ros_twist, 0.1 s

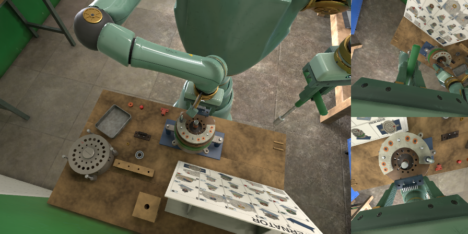R 354 -21 954, -1 0 -100, 1 -100 0, 69. L 359 219 1172, 0 0 -100, 34 -94 0, 14. Base. Camera 675 -20 1574, -40 -11 -91, -28 96 0

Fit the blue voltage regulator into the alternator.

right_twist: {linear: {x: 0.003, y: -0.004, z: -0.032}, angular: {x: 0.00, y: 0.00, z: 0.00}}
right_gripper: {position: 0.060}
left_twist: {linear: {x: 0.000, y: 0.000, z: 0.000}, angular: {x: 0.00, y: 0.00, z: 0.00}}
left_gripper: {position: 0.000}
cmd_vel: {linear: {x: 0.000, y: 0.000}, angular: {z: 0.00}}
